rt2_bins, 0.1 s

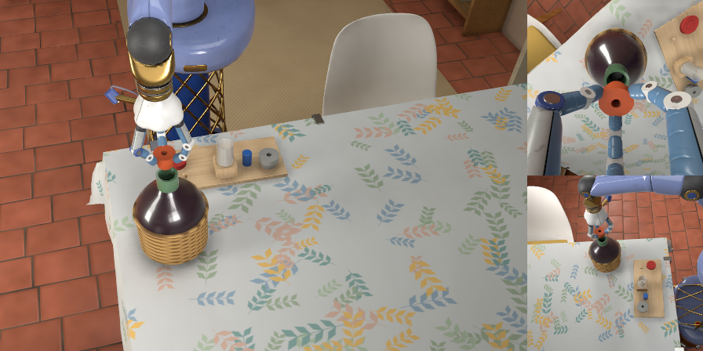R 655 -33 275, 0 0 -100, -58 82 0, 36, tips 0 -24 145, 23 13 145, -23 14 145. Camera 1500 37 1084, -69 10 -72, 11 99 3

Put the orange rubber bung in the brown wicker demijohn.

0 128 128 124 128 128 128 218 128 128 128 128 128 128 128 128 128
